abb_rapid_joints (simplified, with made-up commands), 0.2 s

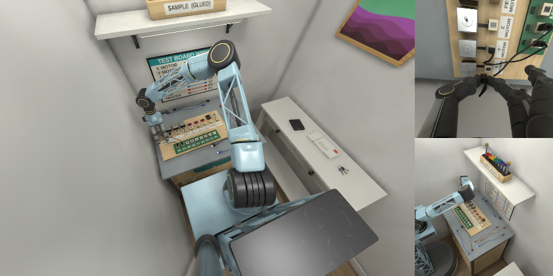R joints 17 66 63 101 -64 61 -113, 664 282 101, -6 2 -100, -100 -5 6, 3, tips 0 -15 175, 30 95 176, 0 12 178, -30 95 176. Torso joints 614. Base. Camera 5 178 901, 50 -20 -84, -37 -93 0
MoveAbsJ [17.4,66.2,62.9,100.6,-64.1,60.9,-113.4], v10, fine, tool0;
g_MoveTo 2.9;
Set_thumb [0.0,-14.5,175.1];
Set_index [30.3,94.7,175.8];
Set_middle [0.0,11.7,177.5];
Set_ring [-30.3,95.1,175.7];
Set_torso [613.8];
Set_base [0.0,0.0,0.0];

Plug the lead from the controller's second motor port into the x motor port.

MoveAbsJ [17.6,67.3,62.2,102.1,-64.9,59.1,-111.2], v150, fine, tool0;
g_MoveTo 0.0;
Set_thumb [0.0,-3.6,170.6];
Set_index [30.3,95.6,175.2];
Set_middle [0.0,-6.7,169.3];
Set_ring [-30.3,94.7,175.8];
Set_base [0.1,0.0,0.0];
